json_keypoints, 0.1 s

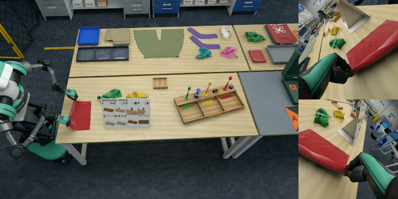R 444 -179 107, 0 0 -100, 100 -4 0, 0, tips 14 45 123, 21 52 126, 3 46 125, -12 47 122, -28 49 110. L 456 86 61, 0 0 -100, -100 4 0, 0, tips 14 -44 122, 19 -56 126, 3 -52 124, -12 -49 122, -28 -50 109. Base. Camera 1069 -1027 1725, 5 53 -84, 100 -9 0
{"right": {"points": [443.9, -179.0, 226.9, 434.1, -178.6, 106.8, 454.1, -179.4, 106.9], "thumb": [14.3, 44.9, 123.0], "index": [21.3, 51.7, 126.1], "middle": [3.0, 45.8, 125.0], "ring": [-12.3, 47.4, 121.9], "little": [-27.5, 49.1, 109.6]}, "left": {"points": [456.1, 86.1, 181.0, 446.3, 86.5, 61.0, 466.3, 85.6, 61.0], "thumb": [14.4, -44.1, 122.3], "index": [19.5, -56.3, 125.8], "middle": [3.0, -52.1, 124.2], "ring": [-12.3, -48.6, 121.9], "little": [-27.6, -50.3, 108.9]}, "base": [0.0, 0.0, 0.000]}

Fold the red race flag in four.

{"right": {"points": [452.6, -179.5, 227.0, 442.8, -179.2, 107.0, 462.7, -179.9, 107.1], "thumb": [20.0, 77.3, 104.1], "index": [18.8, 27.8, 114.4], "middle": [4.9, 36.6, 119.0], "ring": [-12.3, 47.6, 121.9], "little": [-27.4, 49.1, 109.6]}, "left": {"points": [462.2, 84.5, 182.2, 452.4, 84.9, 62.2, 472.4, 84.1, 62.2], "thumb": [20.1, -74.5, 104.9], "index": [19.5, -34.1, 115.8], "middle": [4.3, -44.8, 120.4], "ring": [-12.3, -49.0, 121.9], "little": [-27.5, -50.7, 108.9]}}
